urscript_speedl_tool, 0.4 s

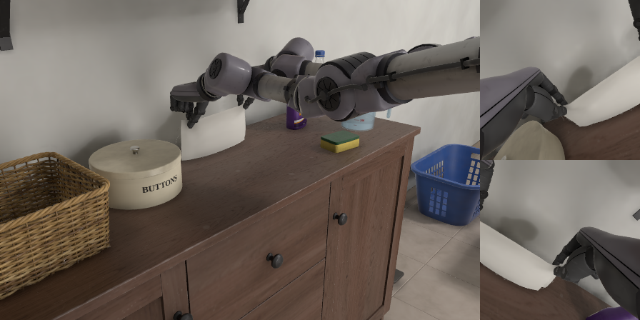R 2 323 1179, -26 93 27, -65 -37 67, 0, tips 12 38 124, 21 49 125, 5 45 64, -12 42 57, -28 40 52. L -134 331 1052, -26 93 26, 65 37 -67, 0, tips 13 -38 125, 21 -50 125, 5 -45 64, -12 -42 57, -28 -40 51. Base. Camera 449, -1 39 92, 100 2 0

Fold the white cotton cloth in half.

speedl(in_tool([0.001, 0.009, 0.004, -0.14, 0.00, 0.00]), a=5) # right
rq_move(255) # right
set_thumb([0.000, 0.000, 0.000]) # right
set_index([0.000, 0.000, 0.000]) # right
set_middle([0.000, 0.000, 0.000]) # right
set_ring([0.000, 0.000, 0.000]) # right
set_little([0.000, 0.000, 0.000]) # right
speedl(in_tool([0.001, -0.012, 0.003, 0.15, 0.00, 0.00]), a=5) # left
rq_move(254) # left
set_thumb([0.000, 0.000, 0.000]) # left
set_index([0.000, 0.000, 0.000]) # left
set_middle([0.000, 0.000, 0.000]) # left
set_ring([0.000, 0.000, 0.000]) # left
set_little([0.000, 0.000, 0.000]) # left
set_base([0.000, 0.000, 0.000])
